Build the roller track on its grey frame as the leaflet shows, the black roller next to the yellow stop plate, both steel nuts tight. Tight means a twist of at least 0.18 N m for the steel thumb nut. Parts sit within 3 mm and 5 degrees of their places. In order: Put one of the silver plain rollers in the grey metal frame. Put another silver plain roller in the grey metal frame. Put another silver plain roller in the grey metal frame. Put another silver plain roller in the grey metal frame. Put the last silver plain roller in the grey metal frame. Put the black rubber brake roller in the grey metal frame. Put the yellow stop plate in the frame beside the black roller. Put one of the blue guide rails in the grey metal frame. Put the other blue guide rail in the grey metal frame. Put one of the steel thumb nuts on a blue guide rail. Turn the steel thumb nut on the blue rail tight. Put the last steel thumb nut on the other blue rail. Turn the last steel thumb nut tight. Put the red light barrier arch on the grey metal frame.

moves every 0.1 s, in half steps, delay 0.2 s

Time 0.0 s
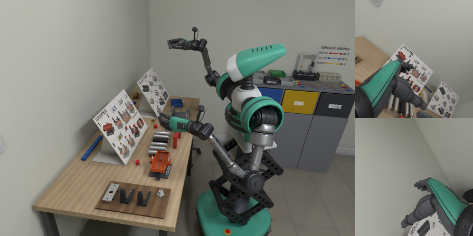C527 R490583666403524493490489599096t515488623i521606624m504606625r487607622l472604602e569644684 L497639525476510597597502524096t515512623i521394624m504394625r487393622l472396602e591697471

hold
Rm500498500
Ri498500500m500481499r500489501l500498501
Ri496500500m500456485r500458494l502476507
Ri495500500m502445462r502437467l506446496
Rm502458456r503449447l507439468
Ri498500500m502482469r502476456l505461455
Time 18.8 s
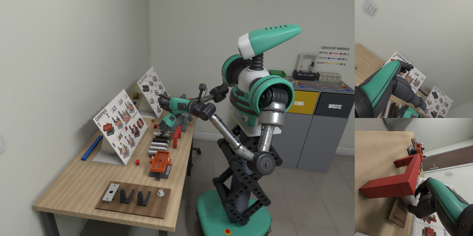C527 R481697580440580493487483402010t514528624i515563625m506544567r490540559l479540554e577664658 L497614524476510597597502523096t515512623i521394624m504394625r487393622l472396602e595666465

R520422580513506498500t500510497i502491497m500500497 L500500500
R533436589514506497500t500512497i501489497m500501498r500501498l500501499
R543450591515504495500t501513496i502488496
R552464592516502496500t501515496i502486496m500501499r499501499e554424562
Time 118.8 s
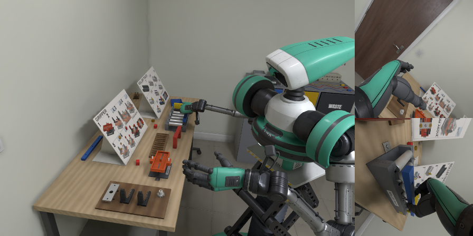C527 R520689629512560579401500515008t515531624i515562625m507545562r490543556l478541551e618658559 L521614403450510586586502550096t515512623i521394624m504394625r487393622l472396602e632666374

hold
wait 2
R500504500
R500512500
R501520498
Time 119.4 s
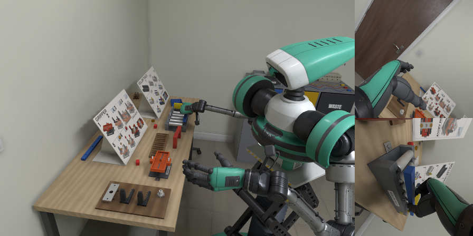C527 R520689629512560579401500515008t514531624i515563625m507545562r490543556l478541551e618658559 L521614403450510586586502550096t515512623i521394624m504394625r487393622l472396602e632666374

R498522499e499502497
R500520500
R500518500
R500512500
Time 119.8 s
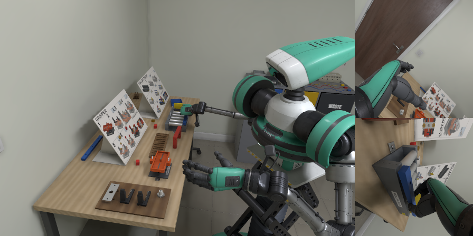C527 R520693629512560579401500515008t514531624i515562625m507545562r490543556l478541551e617659558 L521614403450510586586502550096t515512623i521394624m504394625r487393622l472396602e632666374

hold
hold
R500498500
R500494500
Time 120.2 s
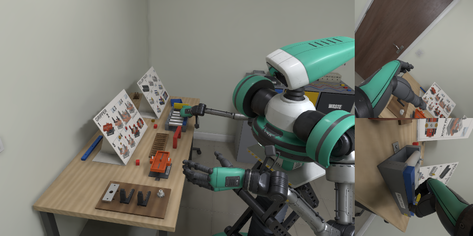C527 R520695629512560579401500515008t514531624i515563625m507545562r490543556l478541551e617659558 L521614402450510586586502550096t515512623i521394624m504394625r487393622l472396602e632666374

R499494502501500498500
R497496501
R497498501500502500500t502516495
hold
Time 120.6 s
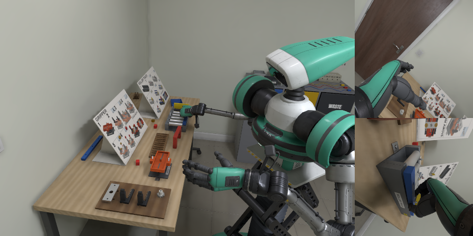C527 R520694629513560579401501515008t514531624i515562625m507545562r490543556l478541551e617659558 L521614403450510586586502550096t515512623i521394624m504394625r487393622l472396602e632666374

R500500500500500500500
R501500498500496500500
R503502499
R504500500
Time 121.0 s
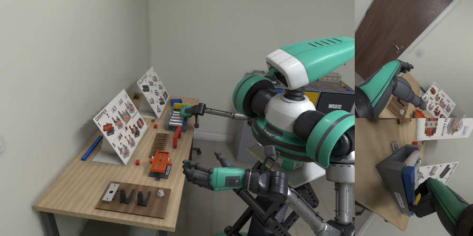C527 R520695629512560579401501515008t515531624i515562625m507545562r490543556l478541551e617659558 L521614403450510586586502550096t515512623i521394624m504394625r487393622l472396602e632666374

hold
R503500499
R500502500
R498502499
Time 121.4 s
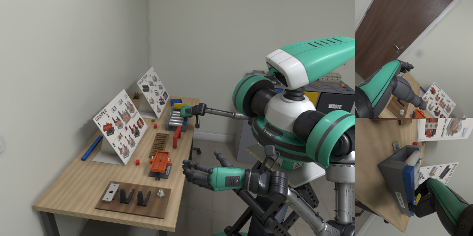C527 R521695629511560579401500514008t515531624i515563625m507545563r490543556l478541551e618659558 L521614403450510586586502550096t515512623i521394624m504394625r487393622l472396602e632666374

R497504501
R498506499
R500508500
R500510500
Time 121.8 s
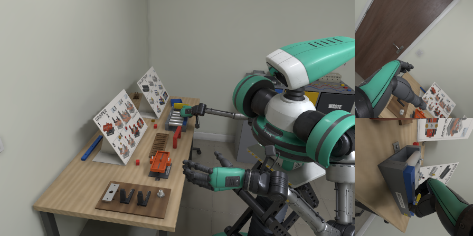C527 R521695629512560579401500514008t514531624i515563625m507545563r490543556l478541551e617659558 L521614402450510586586502550096t515512623i521394624m504394625r487393622l472396602e632666374

hold
hold
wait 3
R500500500t504516495
R500494500
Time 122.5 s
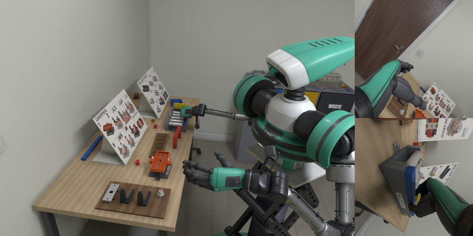C527 R521695629511560579401500514008t514531624i515563625m507545562r490543556l478541551e617660558 L521614402450510586586502550096t515512623i521394624m504394625r487393622l472396602e632666374

R497494501498502499500
R496498500500504500500
hold
hold
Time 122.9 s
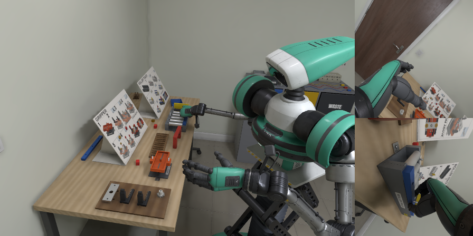C527 R520695629513560579401501516008t516531624i515562625m507545562r490543556l478541551e617660558 L521614403450510586586502550096t515512623i521394624m504394625r487393622l472396602e632666374

R500500500500498500500
R503500499
R505500499500496500500
R505500499500496500500
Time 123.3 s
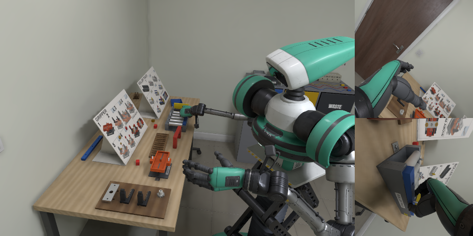C527 R520695629512560579401500515008t515531624i515563625m507545563r490543556l478541551e617660558 L521614403450510586586502550096t515512623i521394624m504394625r487393622l472396602e632666374

hold
R503502499
R500502500500502500500
R497502501
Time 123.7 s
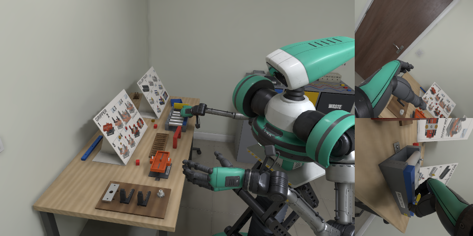C527 R521695629511560579401500513007t515532624i515563625m507545563r490543556l478541551e618659558 L521614403450510586586502550096t515512623i521394624m504394625r487393622l472396602e632666374

R497504501
R498508499
R500510500
R500512500
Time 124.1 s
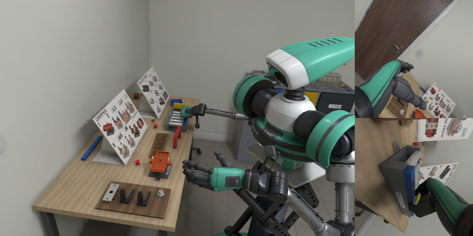C527 R521695629511560579401500514007t515532624i515563625m507545562r490543556l478541551e617659558 L521614402450510586586502550096t515512623i521394624m504394625r487393622l472396602e632666374

hold
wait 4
R499504502t502508498i501492498
R499498502498502499500t501500500i500499500
R497484498499502497500t500499500i500501500
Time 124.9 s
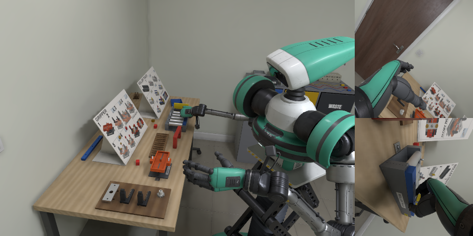C527 R521695629511560579401500514007t514532624i515563625m507545563r490543556l478541551e617660557 L521614402450510586586502550096t515512623i521394624m504394625r487393622l472396602e632666374

R494468490501504498500
R490448471504506498500
R482438448505508496500t499500500i500501500
R473438424506508494500t500493500i500507500m500499504r500500503l500499501
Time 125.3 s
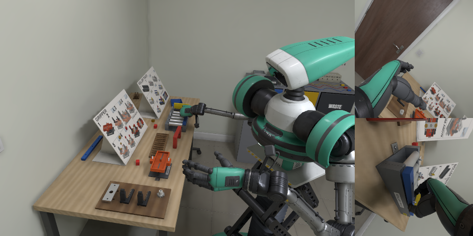C527 R520692628514560579401501516010t514530624i515565625m506545563r490543556l478541551e617660558 L521614403450510586586502550096t515512623i521394624m504394625r487393622l472396602e632666374

R468444409506508494500t501492500r500499504l500498505
R467454399505506496500m500498508r500497504e465518496
R468460393m500499507r500498505e465518496
R473468389500502500500m500500506r500500504e465520493
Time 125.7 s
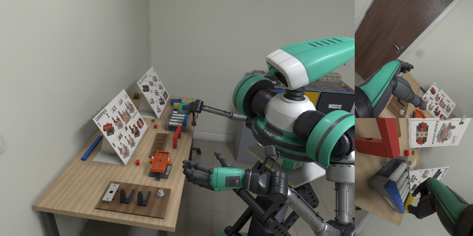C527 R516680612519556581402503521018t514524624i515570625m506544566r490542559l478540554e611663557 L521614402450510586586502550096t515512623i521394624m504394625r487393622l472396602e632666374

R477474386t500499501m500501504r500500504l501500502
R484480386496496502500
R493484391493492503500r500500502
R503488409492490505500l500500502
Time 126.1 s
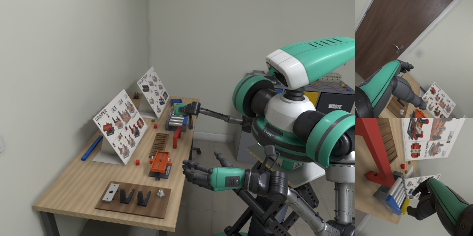C527 R511674590520556581402503522021t515522624i515572625m507544574r490540564l478539557e605667554 L521614403450510586586502550096t515512623i521394624m504394625r487393622l472396602e632666374

R506490431492490505500r500500501
R505496464
R501500487
R500500500500500500500
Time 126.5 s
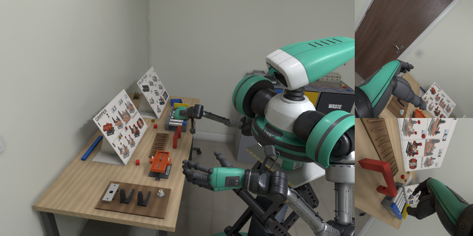C527 R511671574512560579401500515021t515521625i515572625m507544574r490540566l478539559e606669551 L521614402450510586586502550096t515512623i521394624m504394625r487393622l472396602e632666374

hold
R500500500
B502499503
B508496514
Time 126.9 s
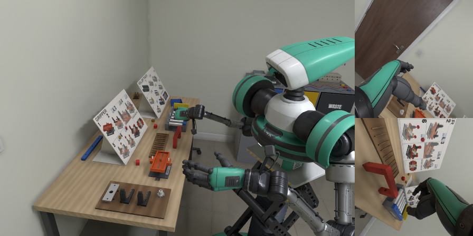C527 R511672573512560579401500515021t515521625i515572625m507544574r490540566l478539559e606669551 L521614403450510586586502550096t515512623i521394624m504394625r487393622l472396602e632666374

B516493530
B525489547
B532486559
B538483570
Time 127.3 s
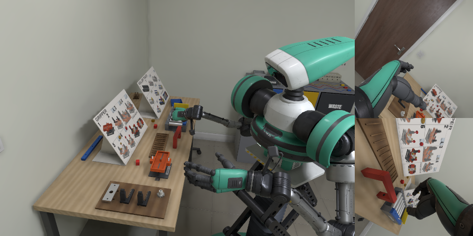C527 R502671567507560580400500509021t515521625i515572625m507544574r490540566l478539559e594669550 L521614398445510583584503555096t515512623i521394624m504394625r487393622l472396602e632666375

B541483576
B542483578
B540483574
B537484568
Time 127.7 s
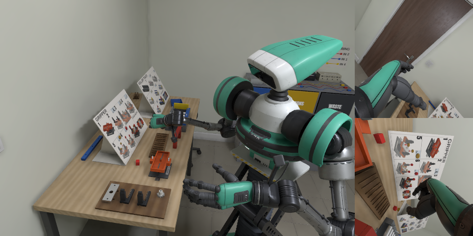C527 R468672542492560580400501490021t515521625i515572625m507544574r490540566l478539559e561669542 L519614379430510571571502570096t515512623i521394624m504394625r487393622l472396602e634666378

B531486558
B524490544
B515493528
hold
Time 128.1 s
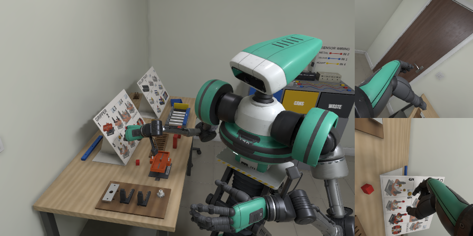C527 R442672513479560577404501473021t515521625i515572625m507544574r490540566l478539559e536669532 L521615362419510557558502581096t515512623i521394624m504394625r487393622l472396602e635666382

hold
hold
hold
hold
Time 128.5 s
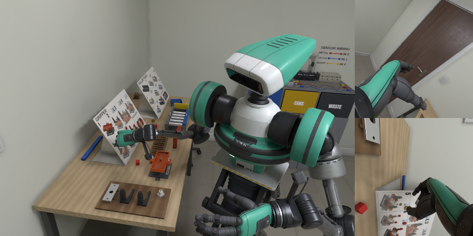C527 R438672507476560576405501469021t515521625i515572625m507544574r490540566l478539559e533669530 L523614359417510555555502583096t515512623i521394624m504394625r487393622l472396602e635666382

hold
hold
hold
R482494491497494493500
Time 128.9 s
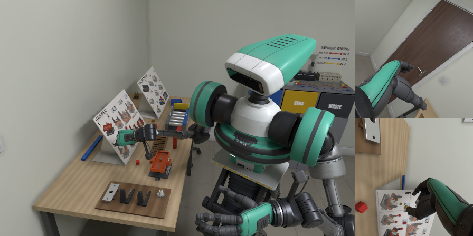C527 R438672507476560576405501469021t515521625i515572625m507544574r490540566l478539559e533669530 L522614359417510555555502583096t515512623i521394624m504394625r487393622l472396602e635666382

R459488478494486487500
R432482466493484480500
R413484458495486476500
R398488460500496477500
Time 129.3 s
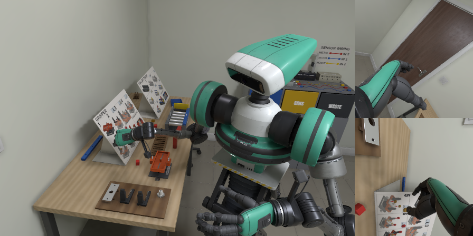C527 R433670505475563573407505464021t515521625i515572625m507544574r490540566l478539559e523670527 L523614359417510555555502583096t515512623i521394624m504394625r487393622l472396602e635666382

R393498469502506480500
R394512486504520486500
R397526501504528493500
R402540523502532501500
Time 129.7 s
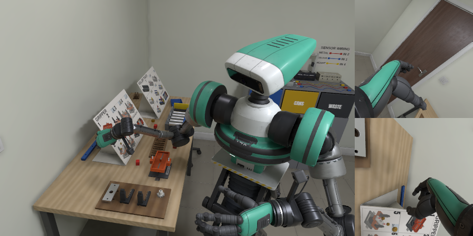C527 R413669498485566574409520464021t515521625i515572625m507544574r490540566l478539559e498666517 L523614359417510555555502583096t515512623i521394624m504394625r487393622l472396602e635666382

R408548541497534505500e448474469
R420556557492534509500
R428558566490532513500
R437564570487530513500
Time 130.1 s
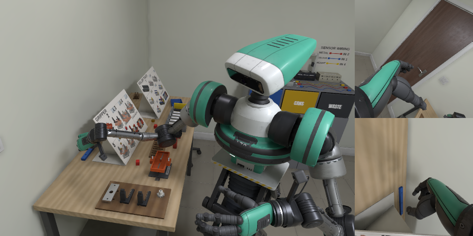C527 R395677503504566575403521487021t515521625i515572625m507544574r490540566l478539559e486661509 L523614359417510555555502583096t515512623i521394624m504394625r487393622l472396602e635666382

R445564569485526514500
R455562564485524514500
R464556556486520512500
R476542540489514510500
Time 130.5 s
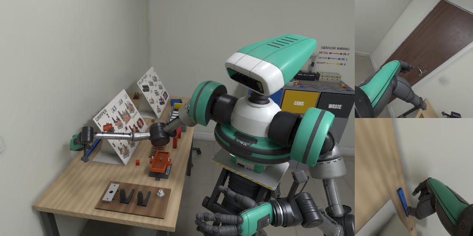C527 R383689517513573567401513505021t515521625i515572625m507544574r490540566l478539559e480657506 L523614359417510555555502583096t515512623i521394624m504394625r487393622l472396602e635666382

R485530526493508508500
R493516512
R497506505498500503500
hold
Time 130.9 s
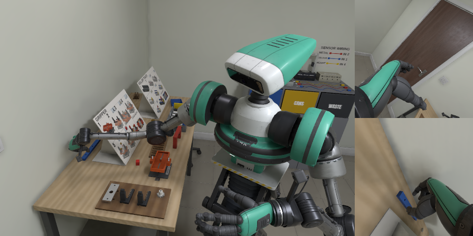C527 R378697524516578560401509514021t515521625i515572625m507544574r490540566l478539559e478655505 L523614359417510555555502583096t515512623i521394624m504394625r487393622l472396602e635666382

hold
hold
hold
hold
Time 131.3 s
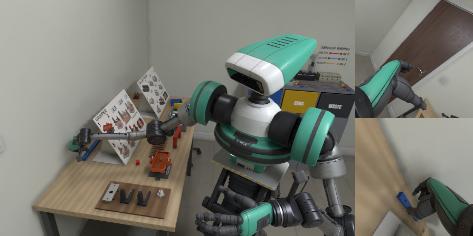C527 R378697524515579560401508514021t515521625i515572625m507544574r490540566l478539559e478655505 L523614359417510555555502583096t515512623i521394624m504394625r487393622l472396602e635666382

R499502497
hold
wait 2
R501506503
R500514504500502500500
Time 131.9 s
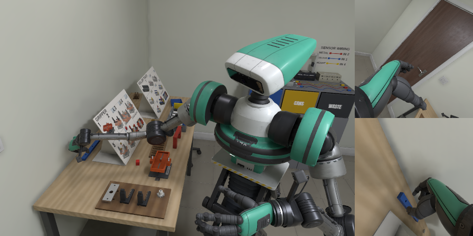C527 R378698524515579560401508514021t515521625i515572625m507544574r490540566l478539559e478655505 L523614359417510555555502583096t515512623i521394624m504394625r487393622l472396602e635666382

R500526507
R500530504
R501532503
R499530502
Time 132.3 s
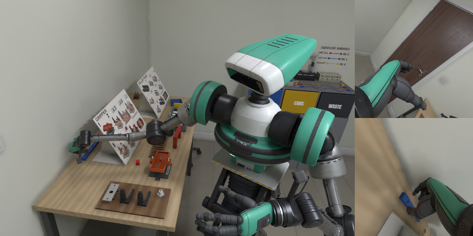C527 R378702525515579560401508515021t515521625i515572625m507544574r490540566l478539559e478655504 L523614359417510555555502583096t515512623i521394624m504394625r487393622l472396602e635666382

R499524502
R500518500
Ri500501501
R503510499
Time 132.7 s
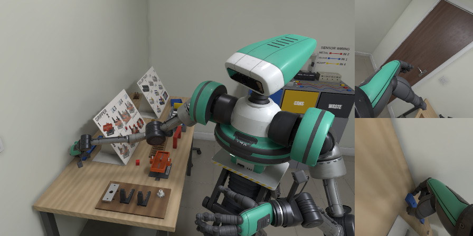C527 R377706525515579560401507515021t515521625i515571625m507544574r490540566l478539559e478655503 L523614359417510555555502583096t515512623i521394624m504394625r487393622l472396602e635666382

hold
Rt501504500i501499501
Rt501510500i501493501
Rt500504500i501496500
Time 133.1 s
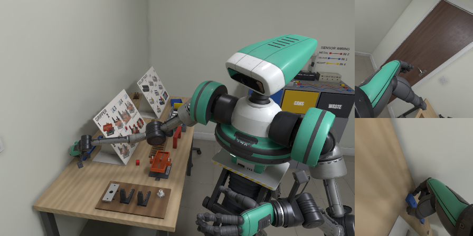C527 R377706525514579560401507515020t515522625i514571625m507544574r490540566l478539559e478655503 L523614359417510555555502583096t515512623i521394624m504394625r487393622l472396602e635666382

Rt500507498i501492498m500500499r500500499l501500499
Rt501512497i503484496m500500497r500500497l501500497
Rt501518495i503479494
Rm500500497r500500497
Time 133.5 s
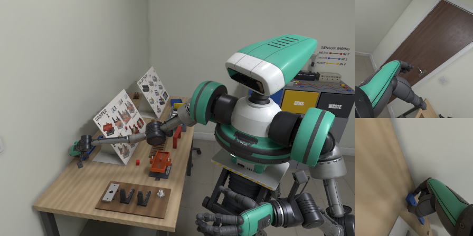C527 R377706525514579560401506515008t515531623i515566625m507544573r490540565l479539558e478655503 L523614359417510555555502583096t515512623i521394624m504394625r487393622l472396602e635666382

Ri503483495m500500497r500500497l500500498
Rm500500497l500500498
Rm500500497r500500497l500501498
Rm500500497r500500497l501501498
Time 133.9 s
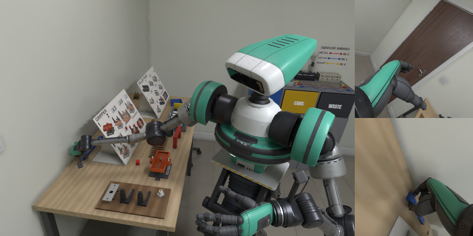C527 R377706525514579560401507515006t515533624i515565625m507544569r490540561l479539555e478655503 L523614359417510555555502583096t515512623i521394624m504394625r487393622l472396602e635666382

hold
Rm500500497r500501497l500501498
hold
R503508499m500500497l500501498
R504504498
R502500489m500501498r499501499l500501499
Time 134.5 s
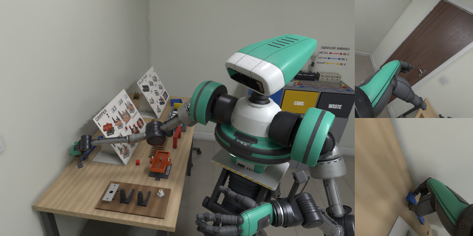C527 R377706525514579560401507515006t515533624i515565625m507544564r490541557l479541552e478655503 L523614359417510555555502583096t515512623i521394624m504394625r487393622l472396602e635666382

R499498478
R495496465
R494496455t501509497i502489497r500502499
R491496448t501504499i501493499
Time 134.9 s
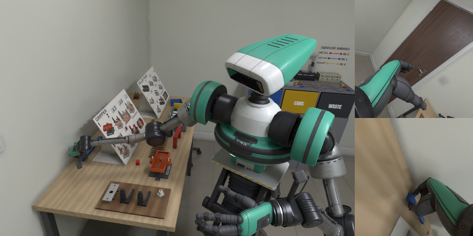C527 R377706521515579560401508515007t515532624i515564625m507545562r490542556l478542551e477655501 L523614359417510555555502583096t515512623i521394624m504394625r487393622l472396602e635666382

R491498448m500500501r500501500
R492498447
R492500447t500506498i500494498l500499501
R493498449
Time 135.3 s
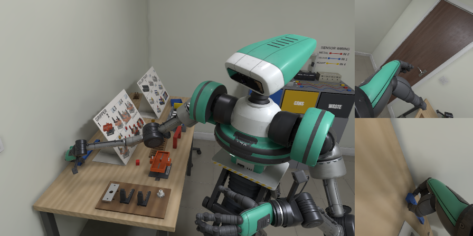C527 R376706511515579560401508515008t516531624i516564626m507545563r490543556l478542551e475653495 L523614359417510555555502583096t515512623i521394624m504394625r487393622l472396602e635666382

R492498458
R495498469
R499500483
R500500493t500503499i500497499
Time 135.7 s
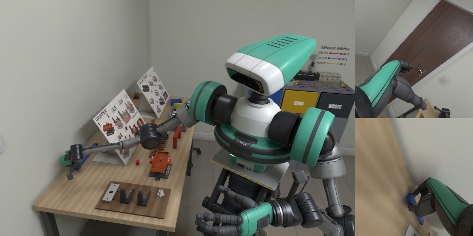C527 R374706502515579560401508515008t516531624i515564625m507545563r490543556l478541552e472650489 L523614359417510555555502583096t515512623i521394624m504394625r487393622l472396602e635666382

Rt500499500i500499500
Ri500501500
Rt500498500i500502500
Rt500498500i500503500
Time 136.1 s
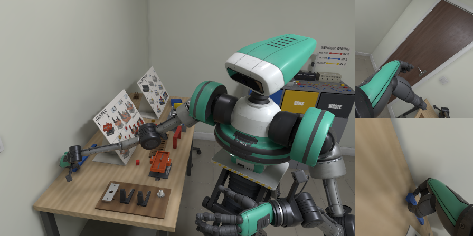C527 R374706501515579560401508515010t516530624i515565625m507545563r490543556l478541552e472650488 L523614359417510555555502583096t515512623i521394624m504394625r487393622l472396602e635666382

Rt500497500i500503500
Rt500494500i500505500m500499504r500499502l500500502
Rt500494500m500500506r500498506l500500503
Ri500503500m499500506r500499505l501498505
